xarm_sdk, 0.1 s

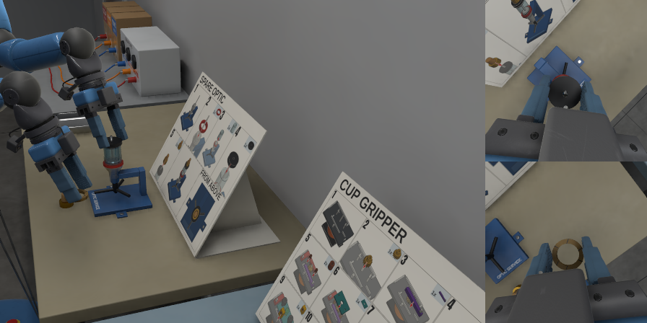R 537 -204 134, 42 2 -91, 3 -100 0, 45. L 537 -11 165, 36 -18 -91, -44 -90 0, 46. Base. Camera 1040 -1197 702, -15 89 -42, 98 17 2
right.set_servo_cartesian([537.3, -204.0, 134.1, -179.7, -24.9, 1.4])
right.set_gripper_position(410)
left.set_servo_cartesian([537.2, -10.8, 164.9, 179.8, -24.0, -26.3])
left.set_gripper_position(413)
base.move(0.0, 0.0, 0.0)

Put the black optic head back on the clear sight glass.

right.set_servo_cartesian([537.6, -203.9, 134.0, -179.7, -24.9, 1.4])
right.set_gripper_position(320)
left.set_servo_cartesian([537.4, -10.8, 163.6, 180.0, -23.8, -26.3])
left.set_gripper_position(612)
